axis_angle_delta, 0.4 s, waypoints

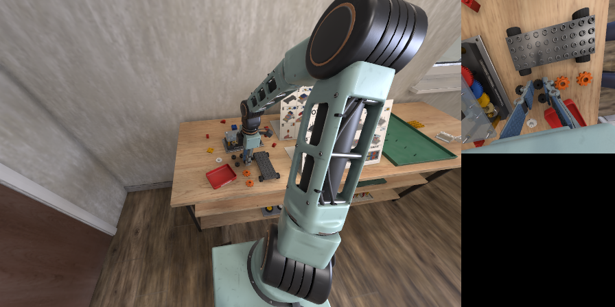R 460 -18 32, 0 -1 -100, -99 -12 0, 23. Base. Head -8 48. Camera -2 124 605, 66 -9 -74, -14 -99 0

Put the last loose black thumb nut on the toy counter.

position: 0.0 0.0 -0.5; rotation: -0.43 -0.48 0.76 0.1; gripper: 1.0
head: 0.2 -0.1
